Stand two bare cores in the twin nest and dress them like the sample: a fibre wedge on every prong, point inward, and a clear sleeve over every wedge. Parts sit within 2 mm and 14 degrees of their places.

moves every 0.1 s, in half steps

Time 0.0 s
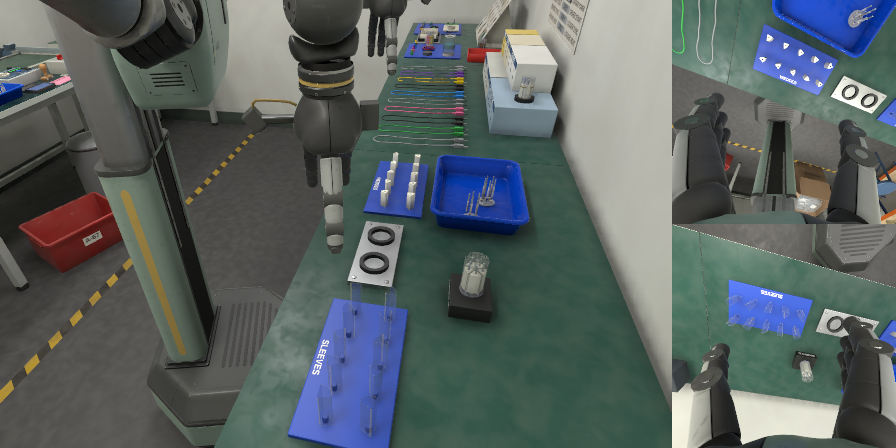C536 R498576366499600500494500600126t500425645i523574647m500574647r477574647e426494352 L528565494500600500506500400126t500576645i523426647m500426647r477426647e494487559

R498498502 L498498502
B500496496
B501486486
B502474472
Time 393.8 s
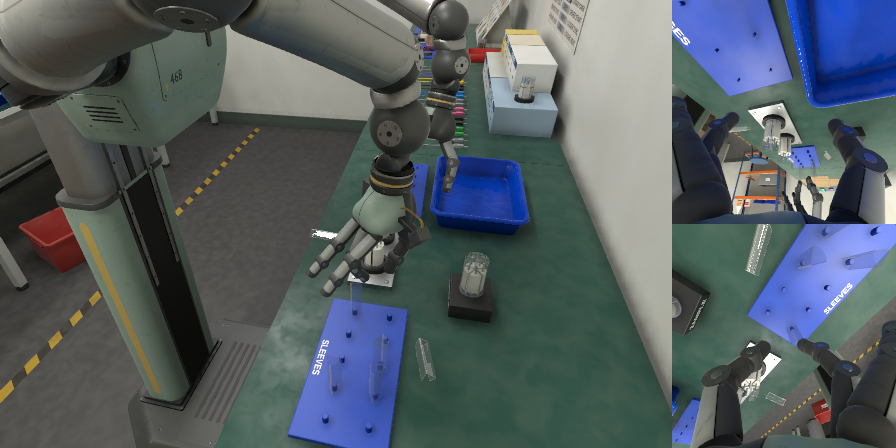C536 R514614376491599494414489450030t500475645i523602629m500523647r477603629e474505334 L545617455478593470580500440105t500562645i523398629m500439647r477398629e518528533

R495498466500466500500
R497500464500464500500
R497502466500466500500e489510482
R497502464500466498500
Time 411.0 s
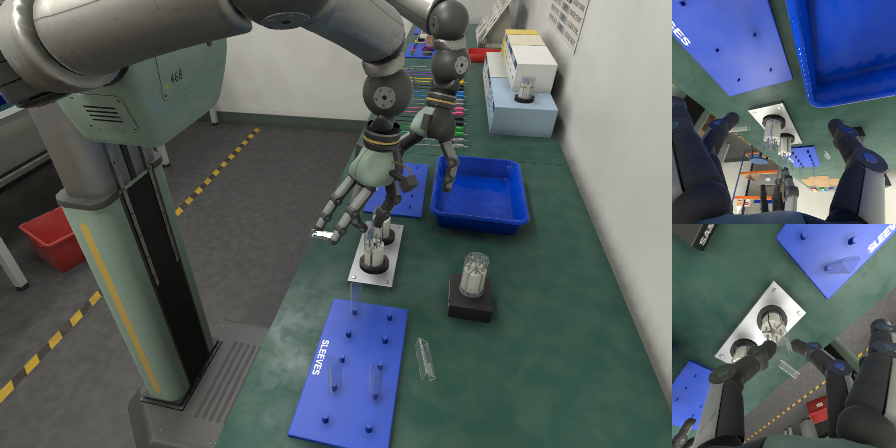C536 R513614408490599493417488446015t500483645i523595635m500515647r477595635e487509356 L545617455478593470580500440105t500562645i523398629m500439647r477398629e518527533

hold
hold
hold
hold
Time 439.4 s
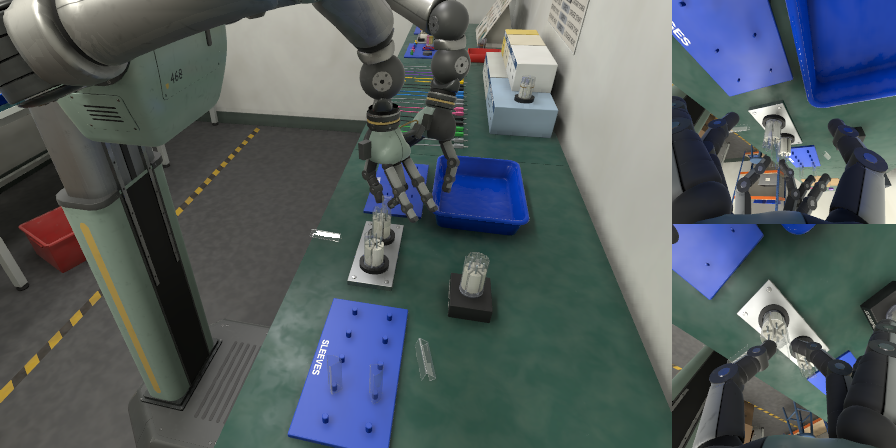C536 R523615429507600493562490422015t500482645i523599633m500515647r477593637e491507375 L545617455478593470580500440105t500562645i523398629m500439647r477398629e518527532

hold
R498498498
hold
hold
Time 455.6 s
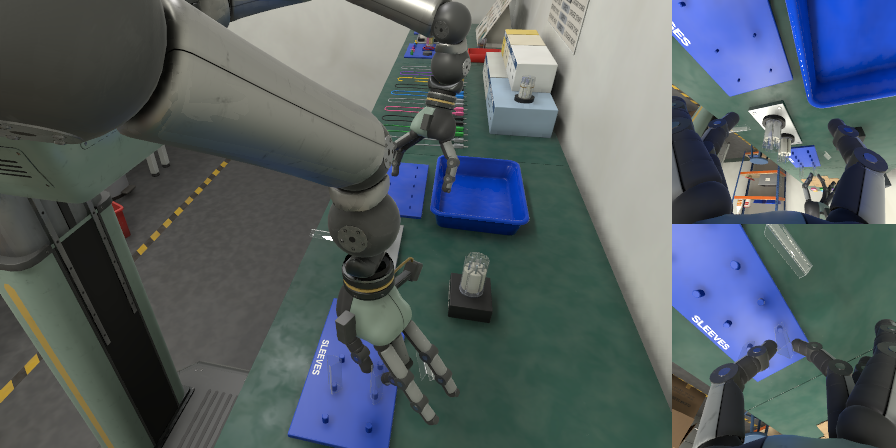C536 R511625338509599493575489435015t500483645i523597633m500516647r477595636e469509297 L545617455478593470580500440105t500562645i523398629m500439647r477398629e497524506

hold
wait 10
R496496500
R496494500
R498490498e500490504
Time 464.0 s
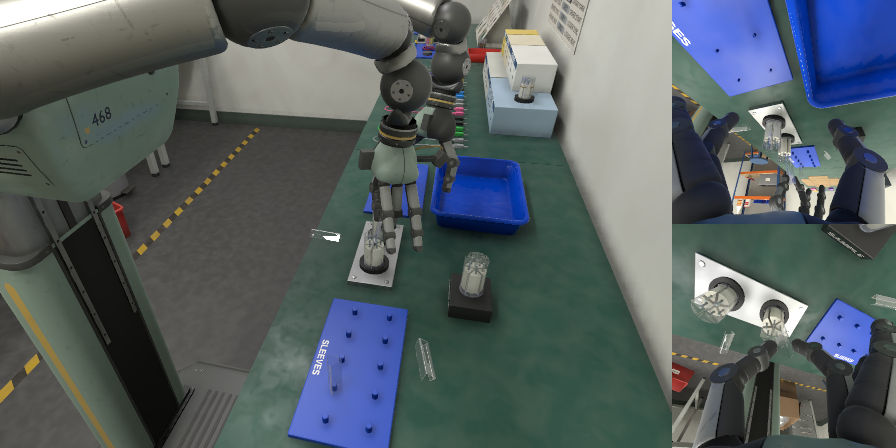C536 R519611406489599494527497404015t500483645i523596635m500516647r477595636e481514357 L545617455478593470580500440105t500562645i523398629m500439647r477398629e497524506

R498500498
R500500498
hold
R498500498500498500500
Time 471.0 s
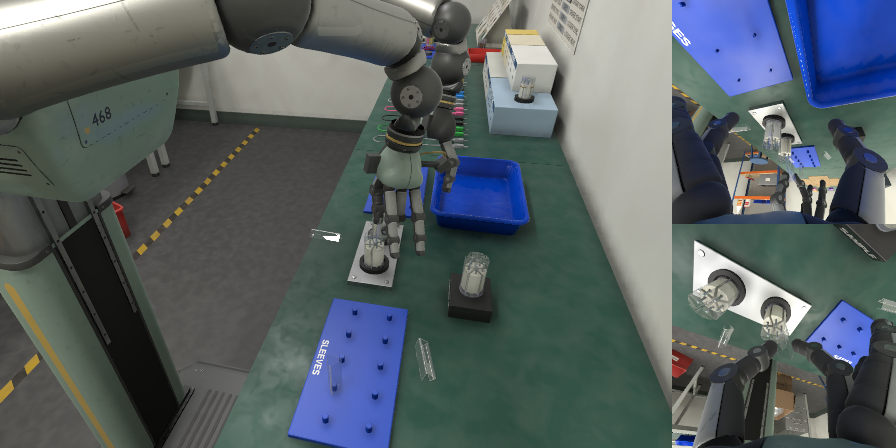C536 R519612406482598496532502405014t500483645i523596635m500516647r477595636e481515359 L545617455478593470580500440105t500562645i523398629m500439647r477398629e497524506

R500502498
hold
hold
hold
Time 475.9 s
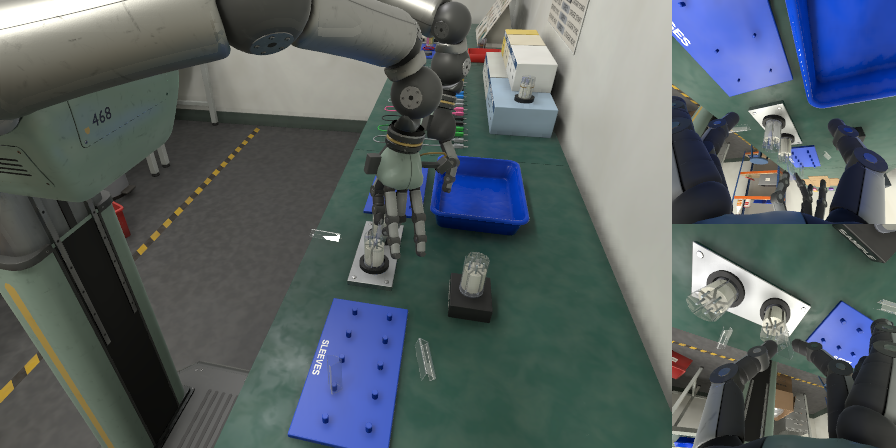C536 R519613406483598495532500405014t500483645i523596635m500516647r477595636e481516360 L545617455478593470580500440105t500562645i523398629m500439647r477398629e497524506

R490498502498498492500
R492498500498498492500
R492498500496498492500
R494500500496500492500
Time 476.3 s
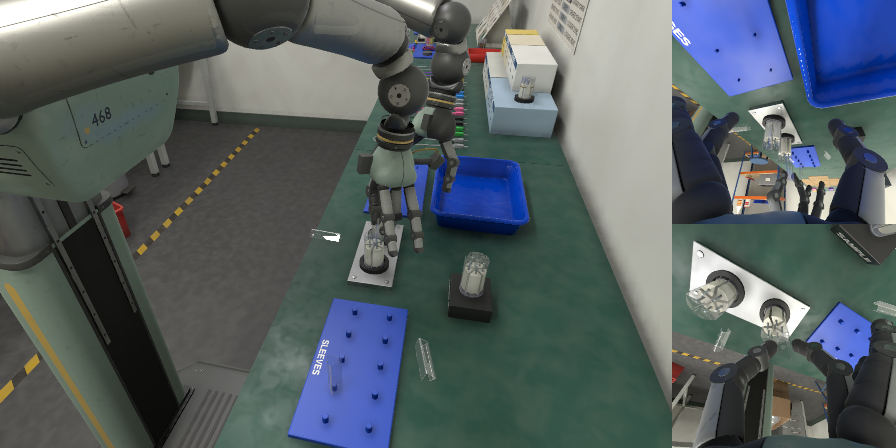C536 R518613406489599492534496406014t500483645i523596635m500516647r477595636e481514359 L545617455478593470580500440105t500562645i523398629m500439647r477398629e497524506

R494500500498500492500
R494500498498500492500
R494502498496500494500
R494502500498500494500
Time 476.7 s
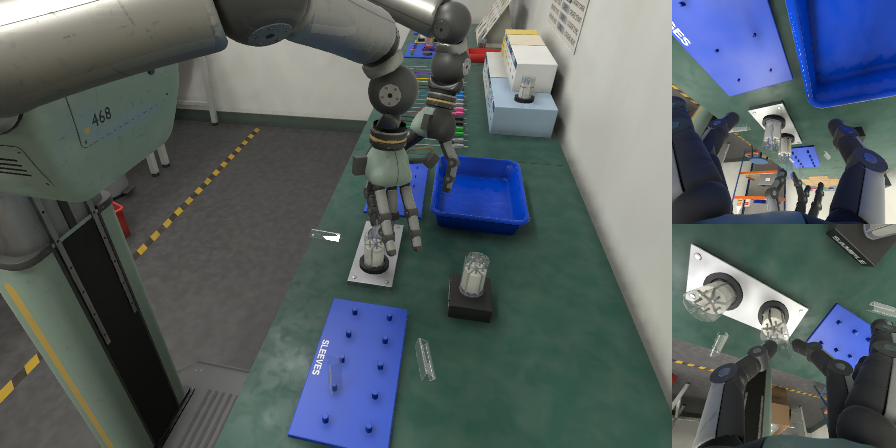C536 R517614407494599490533492406014t500483645i523596635m500516647r477595636e481513358 L545617455478593470580500440105t500562645i523398629m500439647r477398629e497524506

R494504502498500494500
R494504498498500496500
R494502498
R496500498
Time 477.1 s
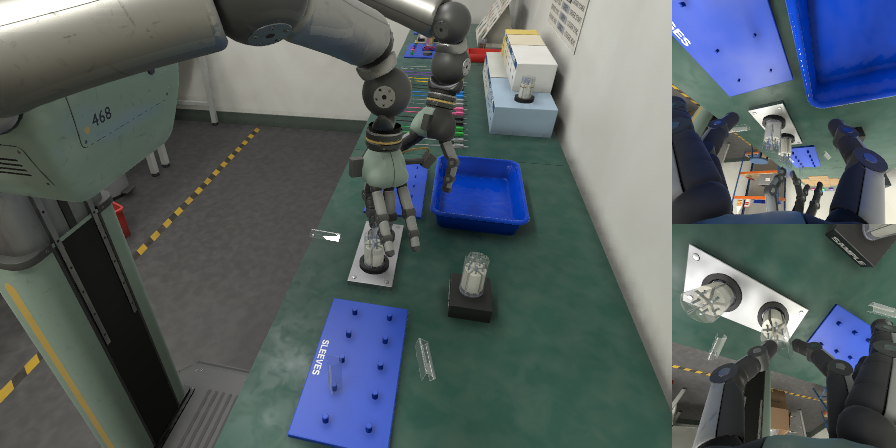C536 R517615407497599489533490406014t500483645i523596635m500516647r477595636e481513358 L545617455478593470580500440105t500562645i523398629m500439647r477398629e497524506

hold
hold
hold
hold
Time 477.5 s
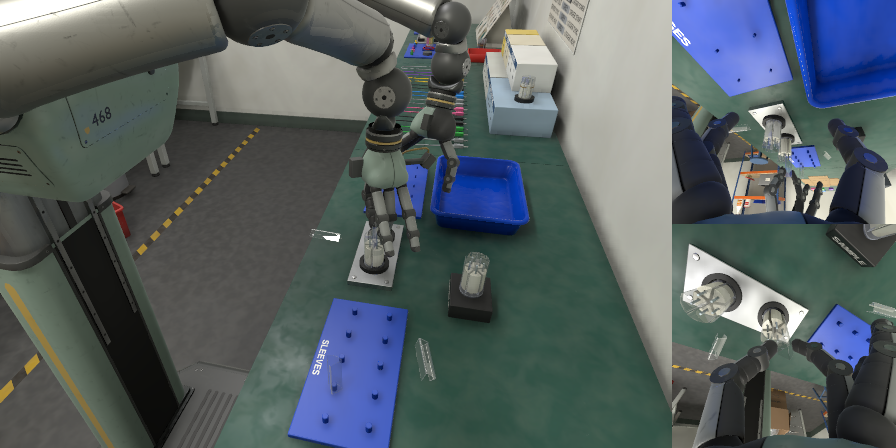C536 R517615407497599489533490406014t500483645i523596635m500516647r477595636e481514359 L545617455478593470580500440105t500562645i523398629m500439647r477398629e497524506

hold
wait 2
R498502498500500498500
R498506498500502498500
R498508498
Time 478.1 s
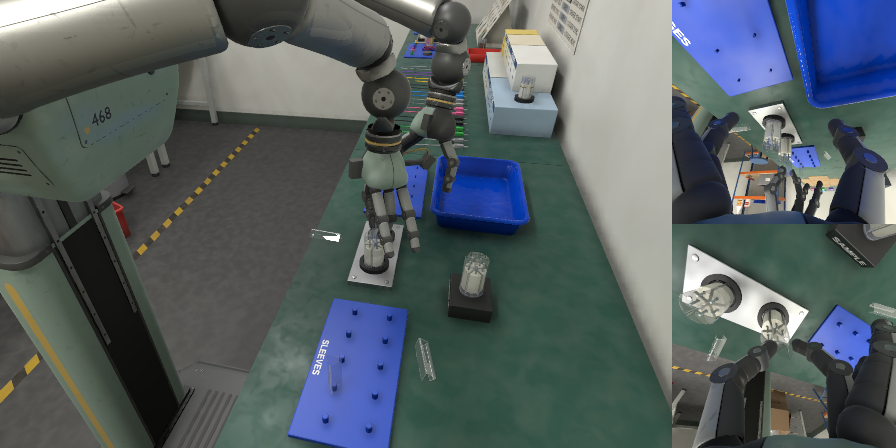C536 R517616407497599489533490406014t500483645i523596635m500516647r477595636e481514358 L545617455478593470580500440105t500562645i523398629m500439647r477398629e497524506

R498510498
hold
hold
hold
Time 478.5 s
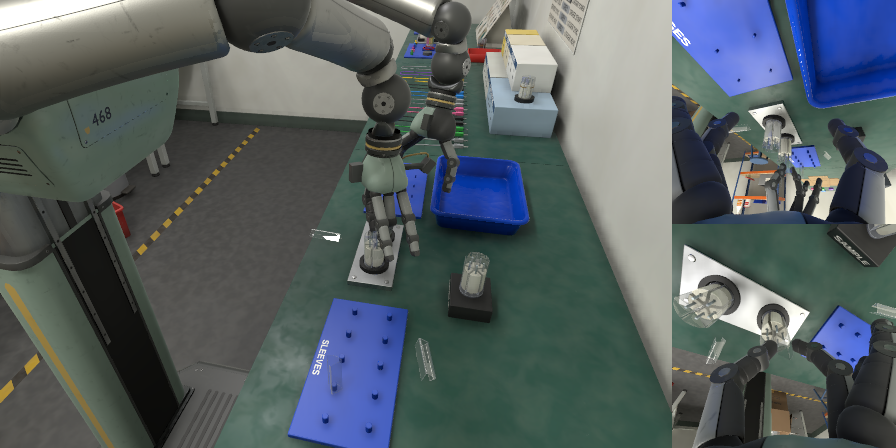C536 R517617407497599489532490406014t500483645i523596635m500516647r477595636e481515359 L545617455478593470580500440105t500562645i523398629m500439647r477398629e497524506

hold
hold
hold
hold
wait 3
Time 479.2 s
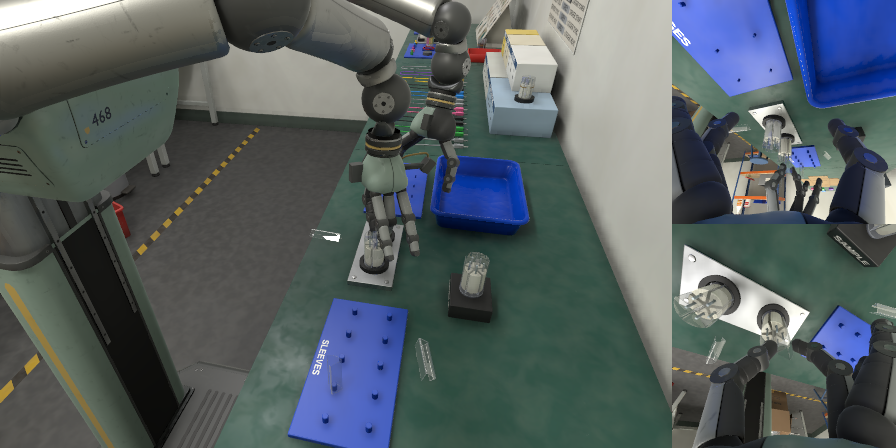C536 R517617407497599489532490406014t500483645i523596635m500516647r477595636e481515359 L545617455478593470580500440105t500562645i523398629m500439647r477398629e497524506

hold
hold
Rt500501500m500499500r500501499
Rt500499500m500501500r500501500
hold
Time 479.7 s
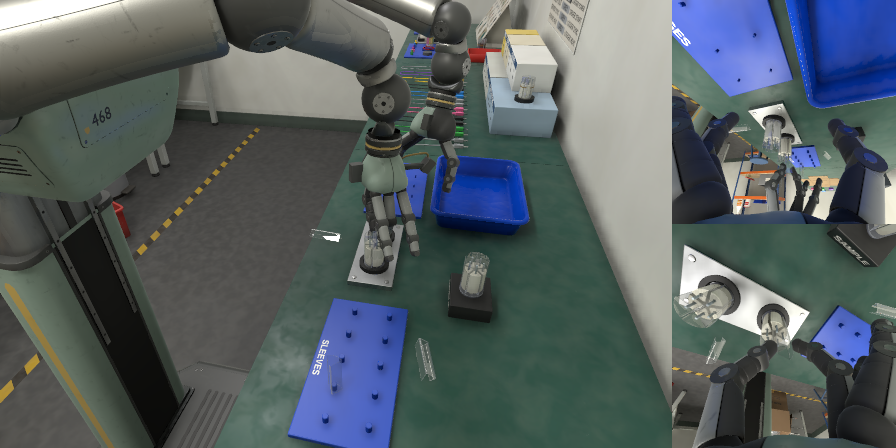C536 R517617407497599489532490406015t500483645i523596635m500516647r477594636e481515359 L545617455478593470580500440105t500562645i523398629m500439647r477398629e497524506

Rt500499500m500501500
Rt500498500m500501500r500501500
Rt500497500m500503500r500498502
Rt500496500i500501499m500503500r500500501
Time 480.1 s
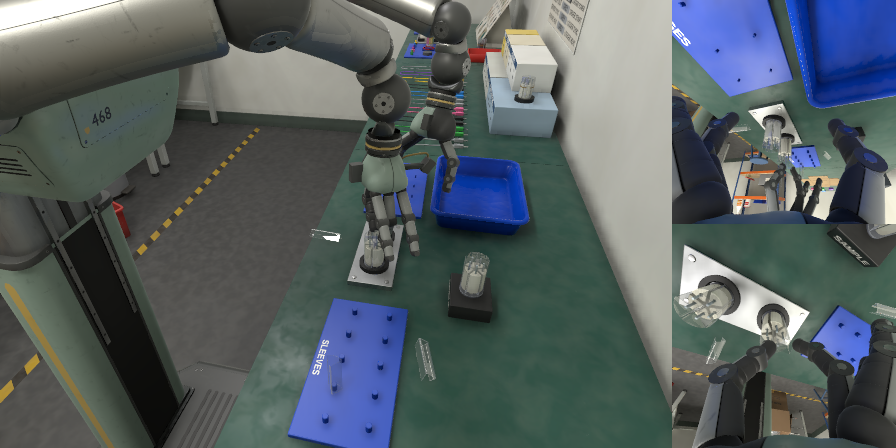C536 R517617407497599489532490406019t500481645i523596635m500518647r477595635e481515359 L545617455478593470580500440105t500562645i523398629m500439647r477398629e497524506

Ri500504497r500504497
Ri500505496r500506495
Ri500505496r500505496
Ri500504497r500504496
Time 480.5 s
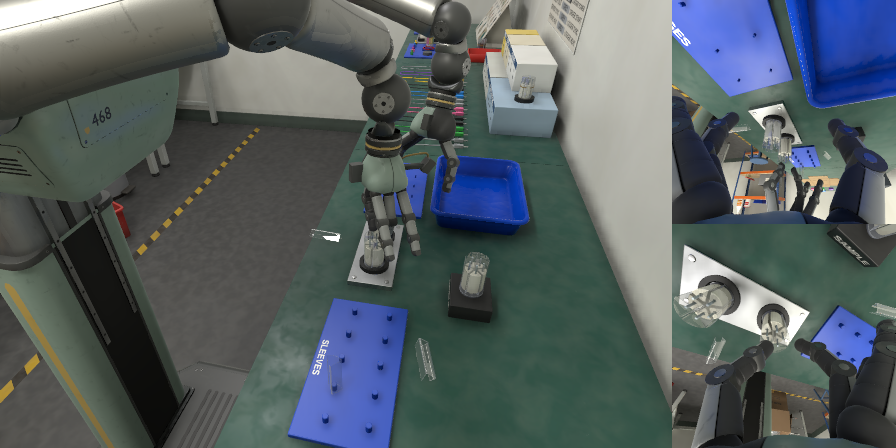C536 R517617407497599489532490406024t500478645i523600631m500520647r477598633e481515359 L545617455478593470580500440105t500562645i523398629m500439647r477398629e497524506

Rr500504496
hold
hold
R498494498r500507494
R498488498
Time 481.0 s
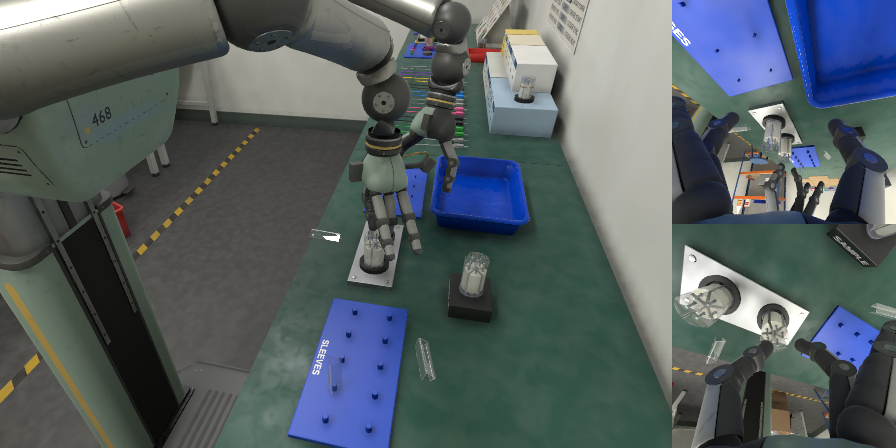C536 R517616407497599489532490406024t500478645i523602629m500520647r477600632e481515359 L545617455478593470580500440105t500562645i523398629m500439647r477398629e497524506

R498484498r500504496
R498482498
R498478498
R496478500r500504497
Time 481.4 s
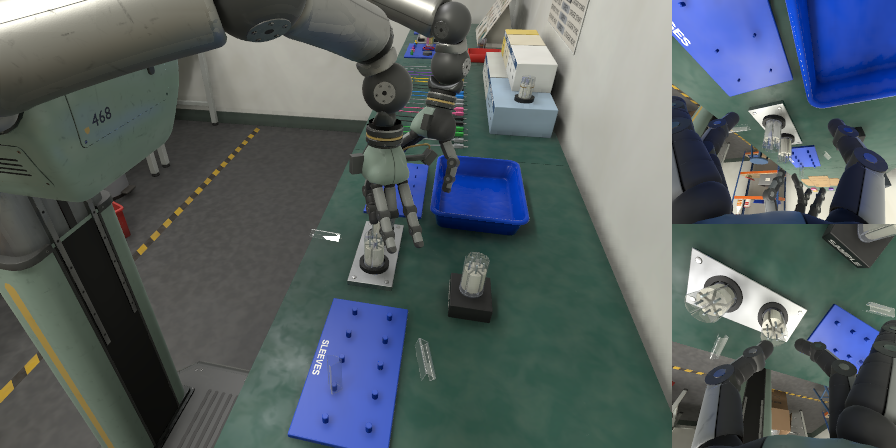C536 R517613407498599489532490406024t500478645i523602629m500520647r477599632e481512358 L545617455478593470580500440105t500562645i523398629m500439647r477398629e497524506

Rr500504496
R498496498
R498498498r500501499
hold
hold
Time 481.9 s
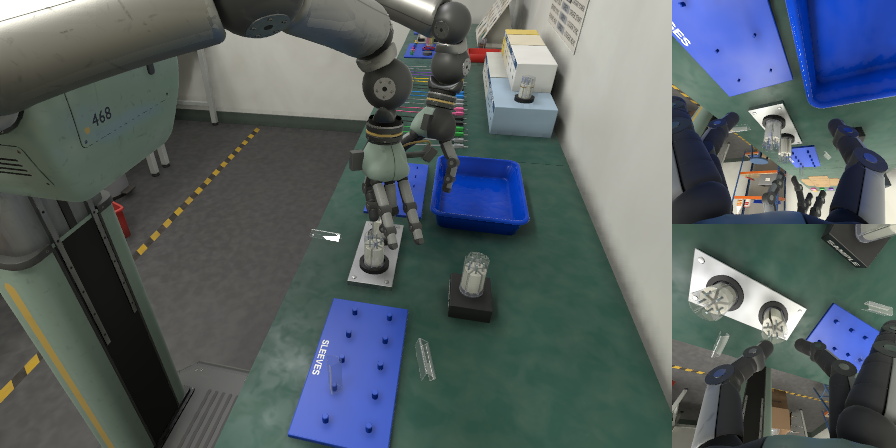C536 R517612407497599489532490406024t500478645i523602629m500520647r477603629e480512358 L545617455478593470580500440105t500562645i523398629m500439647r477398629e497524506

R496498492500508498500t500497500m500503500
R494496488500516498500
R491496482500526496500
R491496478500534496500
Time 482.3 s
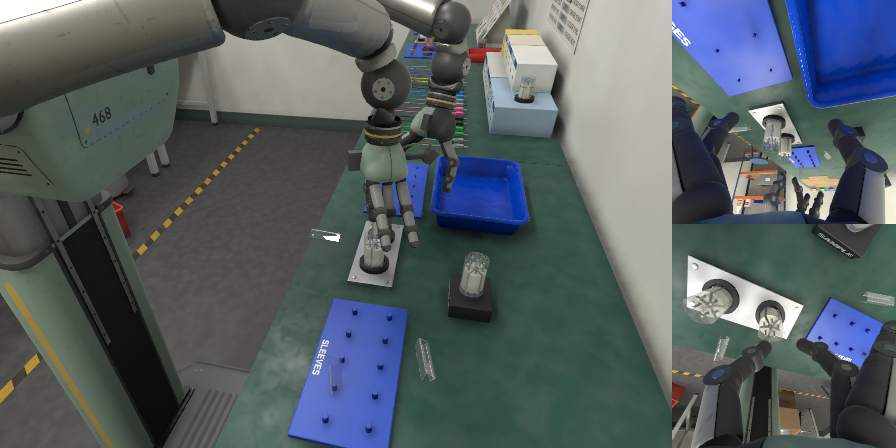C536 R516611405498599489521489403029t500476645i523602629m500523647r477603629e481512355 L545617455478593470580500440105t500562645i523398629m500439647r477398629e497524506

R489496478500536496500
R489496478500534496500e501494480
R487496478500536496500e497486482
R489496476500536496500
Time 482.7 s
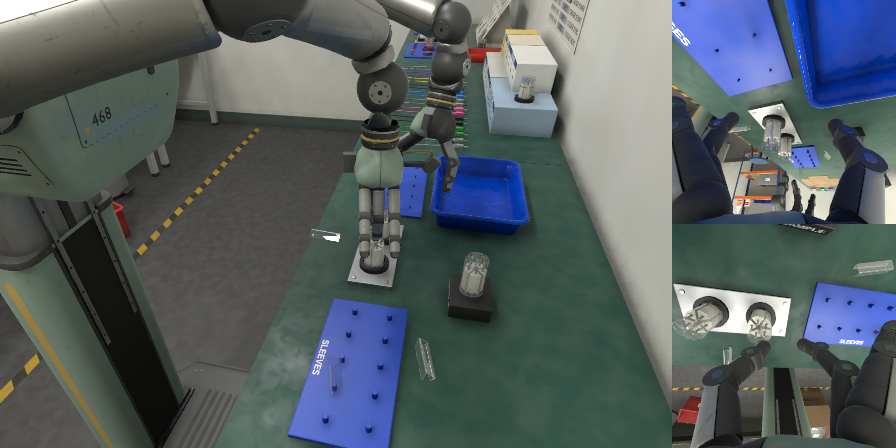C536 R515611401498599489497489401030t500475645i523602629m500523647r477603629e481510349 L545617455478593470580500440105t500562645i523398629m500439647r477398629e497524506

R489496476500536496500
R489496476500536498500e501494480
R489496476500536498500e498488486
R491496478500534498500
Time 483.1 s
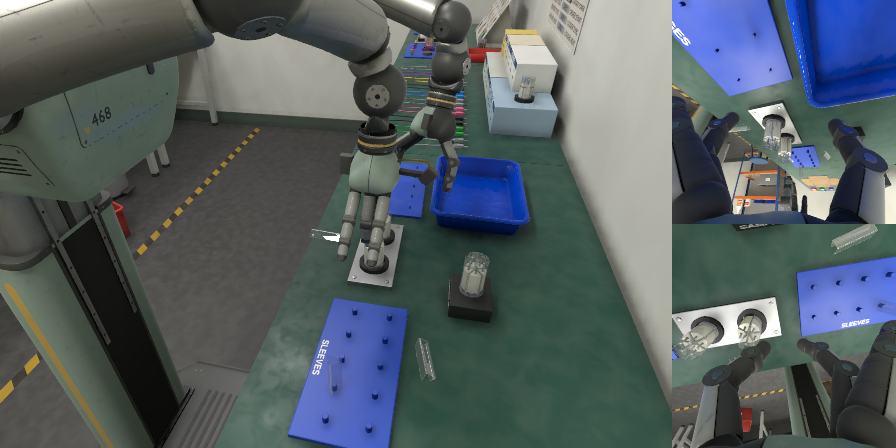C536 R513610396497599490466489406030t500475645i523602629m500523647r477603629e481509344 L545617455478593470580500440105t500562645i523398629m500439647r477398629e497524506

R489496478500536500500
R491496476500536502500e499496482
R491498476500536500500e498488486
R489496476500536500500
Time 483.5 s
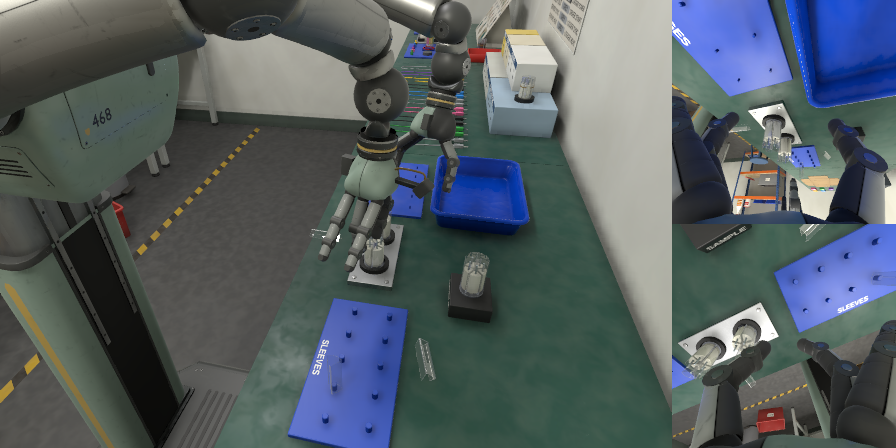C536 R511610391494599491442489419030t500475645i523602629m500523647r477603629e481508339 L545617455478593470580500440105t500562645i523398629m500439647r477398629e497524506

R489496478500536500500
R489498480500534500500
R489498478500534500500e497498480
R491498474500536500500e493488480
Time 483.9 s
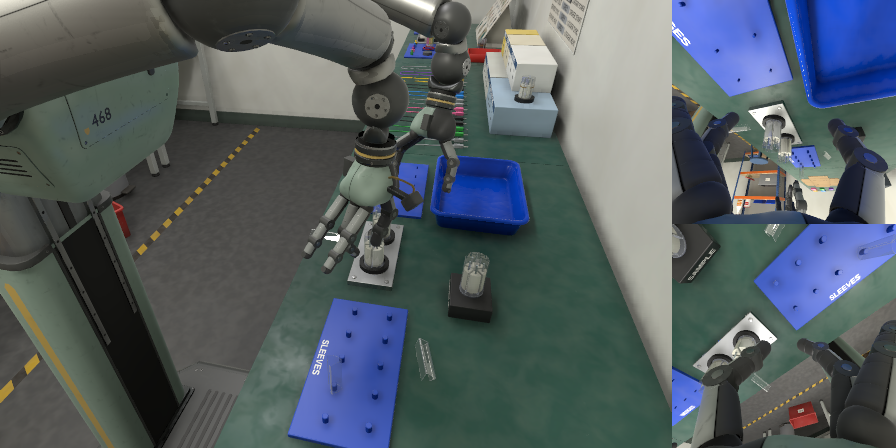C536 R510610388492599492425489435030t500475645i523602629m500523647r477603629e481508333 L545618455478593470580500440105t500562645i523398629m500439647r477398629e497524506

R491498474500536500500
R491498476500536500500
R491500476500536500500
R491502476500536500500
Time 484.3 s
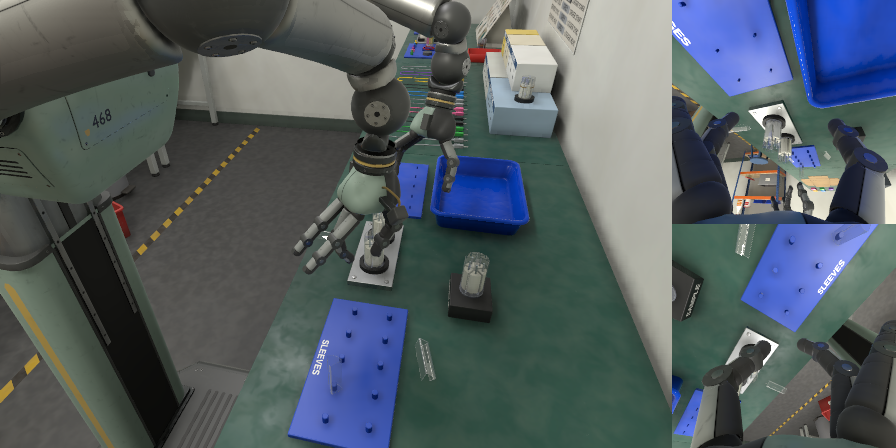C536 R508610382491599495408489462030t500475645i523602629m500523647r477603629e480508326 L545617455478593470580500440105t500562645i523398629m500439647r477398629e497524506

R489502478500536500500
R491502480500536500500
R491500478500536500500e495506474
R489498478500536500500e493494476
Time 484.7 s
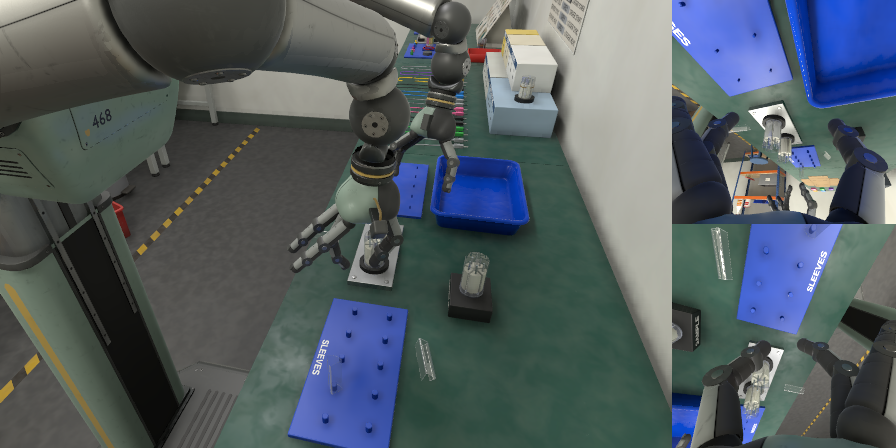C536 R507610378490599498401489488030t500475645i523602629m500523647r477603629e479510320 L545618455478593470580500440105t500562645i523398629m500439647r477398629e497524506

R491498478500536500500e491488478
R491500476500536500500
R491500474500536500500
R491500476502536500500
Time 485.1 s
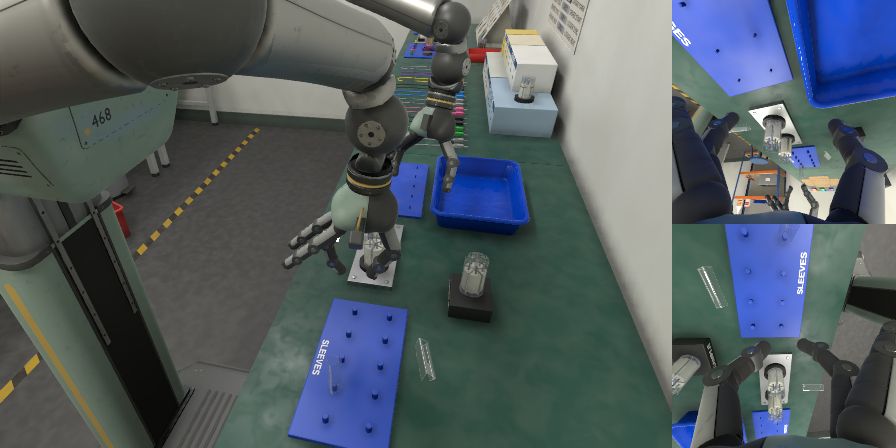C536 R506610373489599501402489515030t500475645i523602629m500523647r477603629e477510313 L545618455478593470580500440105t500562645i523398629m500439647r477398629e497524506

R491502476500536500500
R489502476500536500500
R489500478500536500500
R489500476500536500500e489506472
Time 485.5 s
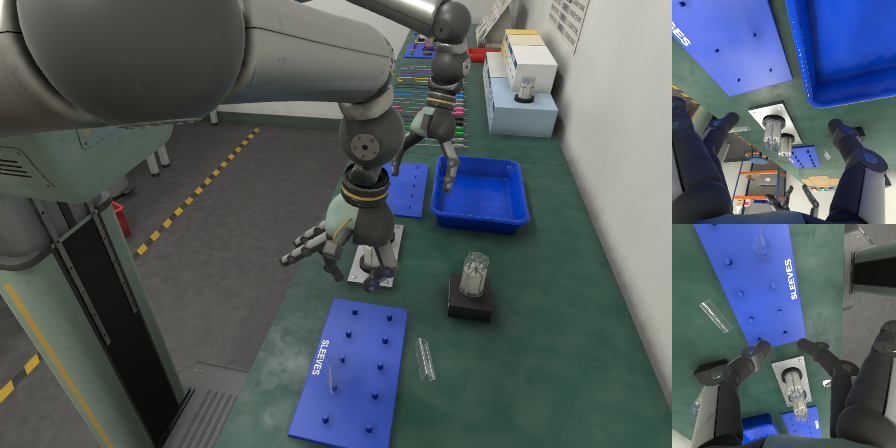C536 R504611368490599504410489542030t500475645i523602629m500523647r477603629e475512306 L545617455478593470580500440105t500562645i523398629m500439647r477398629e497524506

R491502476500536500500
R493502476500536500500
R493502478500536500500
R493500478500536500500
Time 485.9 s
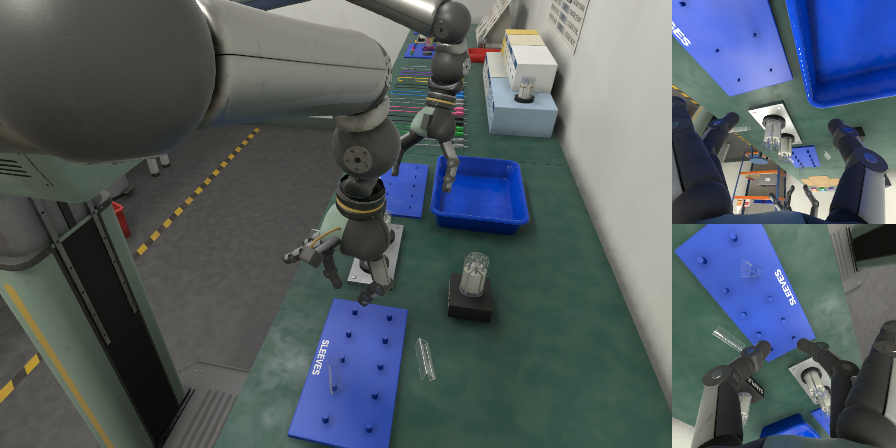C536 R503612364491599506425489565030t500475645i523602629m500523647r477603629e472514300 L545617455478593470580500440105t500562645i523398629m500439647r477398629e497524506

R491500478500536500500
R489500478500536500500
R489502476502536500500
R489504476502534500500
